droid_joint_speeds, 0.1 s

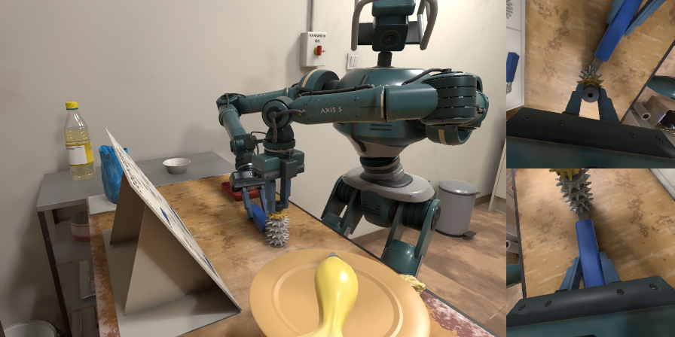R joints 77 56 -97 116 -100 37 -7, 439 -101 17, 25 59 -77, 92 -39 0, 34. L joints 101 14 -102 81 102 -82 147, 492 20 102, 0 0 -100, -99 16 0, 27. Torso joints 357. Base. Camera 985 484 414, -64 -70 -32, -74 67 0

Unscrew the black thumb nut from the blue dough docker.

[0.00, 0.00, 0.00, 0.00, 0.00, 0.00, 0.00, 1.00, 0.04, -0.01, -0.06, -0.01, 0.05, 0.04, 0.60, 1.00, -0.002, 0.000, 0.000, 0.00]
